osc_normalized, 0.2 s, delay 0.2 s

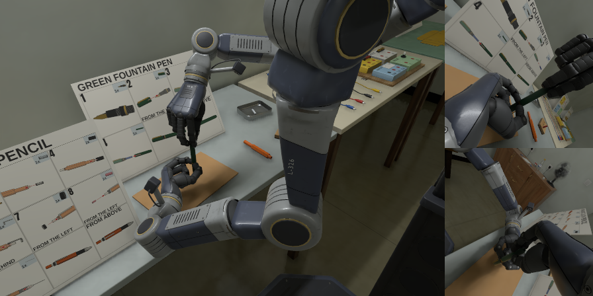R 411 164 172, -9 9 -99, -43 89 12, 3, tips 14 38 124, 24 54 126, 6 58 125, -10 40 64, -21 40 58. L 408 158 98, 3 -100 5, -99 -3 11, 0, tips 18 -35 106, 19 -55 108, 6 -45 63, -10 -43 57, -20 -38 54. Base. Camera -101 520 611, 60 -53 -60, -66 -75 0

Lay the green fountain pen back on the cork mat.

[-0.004, 0.002, 0.003, -0.050, 0.073, -0.622, 1.00, 0.000, 0.000, 0.000, 0.000, 0.000, 0.000, 0.000, 0.000, 0.000, 0.000, 0.000, 0.000, -0.002, 0.000, -0.010, 0.000, 0.000, 0.000, 0.000, 0.000, 0.000, 1.00, 0.000, 0.000, 0.000, 0.000, 0.000, 0.000, 0.000, 0.000, 0.000, 0.000, 0.000, 0.000, 0.000, 0.000, 0.000, 0.000, 0.000, 0.000]
